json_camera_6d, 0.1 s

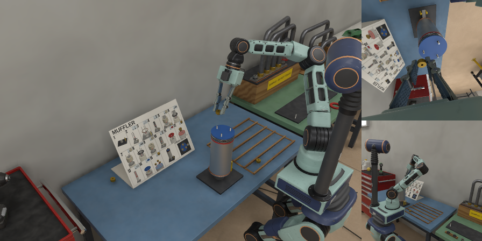R 173 -54 1434, -27 93 26, 77 37 -52, 24. Base. Camera 1144, 0 -82 -57
{"arm": {"position": [0.173, -0.054, 1.434], "rotation": [0.580, -0.064, 0.812, 0.770, 0.368, -0.521], "gripper": 0.024}, "base": [0.000, 0.000, 0.000]}

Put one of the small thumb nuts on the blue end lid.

{"arm": {"position": [0.170, -0.041, 1.421], "rotation": [0.548, -0.067, 0.834, 0.797, 0.345, -0.496], "gripper": 0.013}, "base": [0.000, 0.000, 0.000]}
